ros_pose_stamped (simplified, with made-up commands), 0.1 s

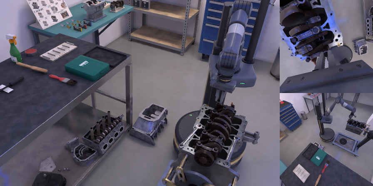R 575 -121 1023, -1 0 -100, -43 -90 0, 13. Base. Camera 1714 -376 1864, -80 -10 -60, -14 99 2
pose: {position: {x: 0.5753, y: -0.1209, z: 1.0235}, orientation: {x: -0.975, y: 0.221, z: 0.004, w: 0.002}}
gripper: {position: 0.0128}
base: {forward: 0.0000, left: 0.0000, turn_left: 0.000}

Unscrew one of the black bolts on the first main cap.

pose: {position: {x: 0.5755, y: -0.1218, z: 1.0238}, orientation: {x: -0.974, y: 0.225, z: 0.000, w: 0.003}}
gripper: {position: 0.0268}
